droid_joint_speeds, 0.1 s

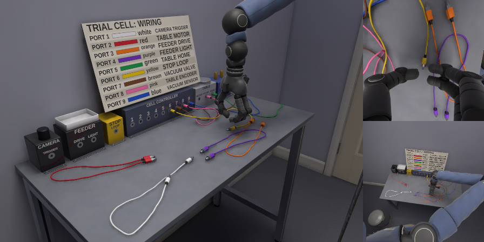R joints 96 73 -123 123 -66 -14 -12, 518 -470 53, 1 -1 -100, -86 51 -1, 18, tips 0 -21 158, 15 19 160, -15 19 160. Torso joints 787. Camera 329 552 505, 33 -85 -41, -93 -36 0

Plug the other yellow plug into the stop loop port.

[-0.17, 0.12, -0.01, -0.10, 0.19, -0.01, 0.10, 0.89, 0.000, 0.000, 0.000, 0.000, 0.000, 0.000, 0.000, 0.000, 0.000, 0.001]
